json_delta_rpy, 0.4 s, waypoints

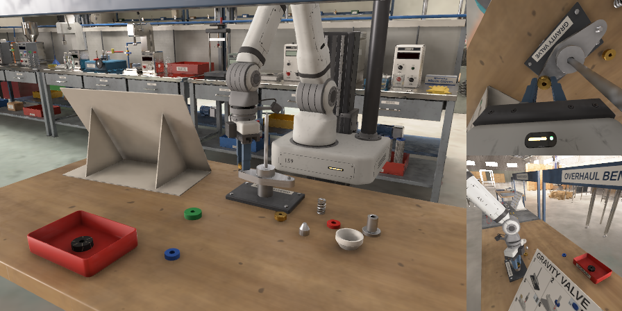R 458 -50 87, 0 0 -100, 64 76 0, 27. Base. Camera 1275 421 420, -81 -50 -31, -52 85 -1

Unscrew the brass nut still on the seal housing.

{"arm": {"position": {"x": 0.1, "y": 0.0, "z": 0.8}, "rotation": {"roll": 0.0, "pitch": 0.0, "yaw": 1.3}, "grip": 0.38}, "base": {"forward": 0.2, "left": 0.0, "turn_left": 0.0}}
